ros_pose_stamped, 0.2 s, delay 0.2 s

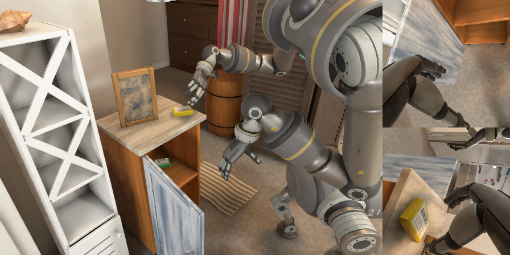R 610 -252 683, 72 17 -67, -22 97 0, 70, tips 13 -2 104, 20 81 105, 5 81 105, -8 34 55, -17 33 50. L 461 70 610, -40 0 -92, -92 0 40, 81, tips 13 10 103, 18 -89 104, 3 -89 105, -11 -90 102, -24 -88 86. Camera 609 661 1115, -1 -85 -53, -100 2 -2
right_pose: {position: {x: 0.6104, y: -0.2518, z: 0.6832}, orientation: {x: -0.102, y: 0.908, z: 0.046, w: 0.404}}
right_gripper: {position: 0.0702}
right_thumb: {thumb_x: 0.0127, thumb_y: -0.0022, thumb_z: 0.1045}
right_index: {index_x: 0.0200, index_y: 0.0806, index_z: 0.1052}
right_middle: {middle_x: 0.0049, middle_y: 0.0806, middle_z: 0.1054}
right_ring: {ring_x: -0.0082, ring_y: 0.0338, ring_z: 0.0554}
right_little: {little_x: -0.0175, little_y: 0.0331, little_z: 0.0501}
left_pose: {position: {x: 0.4611, y: 0.0699, z: 0.6098}, orientation: {x: 0.692, y: -0.692, z: -0.144, w: 0.146}}
left_gripper: {position: 0.0806}
left_thumb: {thumb_x: 0.0126, thumb_y: 0.0103, thumb_z: 0.1033}
left_index: {index_x: 0.0177, index_y: -0.0890, index_z: 0.1043}
left_middle: {middle_x: 0.0034, middle_y: -0.0895, middle_z: 0.1053}
left_ring: {ring_x: -0.0106, ring_y: -0.0901, ring_z: 0.1021}
left_little: {little_x: -0.0237, little_y: -0.0878, little_z: 0.0858}

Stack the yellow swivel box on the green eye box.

right_pose: {position: {x: 0.6156, y: -0.2503, z: 0.6422}, orientation: {x: -0.106, y: 0.907, z: 0.048, w: 0.404}}
right_thumb: {thumb_x: 0.0130, thumb_y: -0.0028, thumb_z: 0.1052}
right_ring: {ring_x: -0.0082, ring_y: 0.0340, ring_z: 0.0559}
right_little: {little_x: -0.0173, little_y: 0.0331, little_z: 0.0503}
left_pose: {position: {x: 0.4611, y: 0.0698, z: 0.6097}, orientation: {x: 0.692, y: -0.692, z: -0.144, w: 0.146}}
